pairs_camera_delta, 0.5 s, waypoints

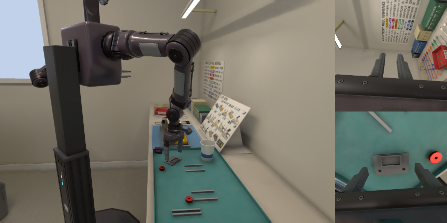R 30 212 926, -2 97 26, -63 19 -75, 97. L -292 -286 1405, 89 -11 45, -1 97 26, 24. Base. Camera 1349, 2 -97 -26

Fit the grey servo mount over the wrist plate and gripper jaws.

R: position x=-3 y=+28 z=+9 rotation rx=-0.3 ry=+0.6 rz=+0.1 | L: position x=-1 y=+0 z=-1 rotation rx=+0.0 ry=+0.0 rz=-0.1 | base forward=+0 left=+0 turn_left=+0.0
